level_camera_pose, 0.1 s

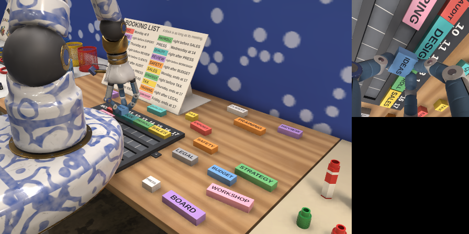R -160 437 972, 6 100 7, 68 -10 73, 25, tips 0 -34 147, 12 8 146, -12 8 146. Base. Camera 514, 0 44 90, 100 -1 0
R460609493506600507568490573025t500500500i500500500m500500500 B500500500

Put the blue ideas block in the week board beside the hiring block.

R455614495505600507568491573011t500509497i500496499m500495499
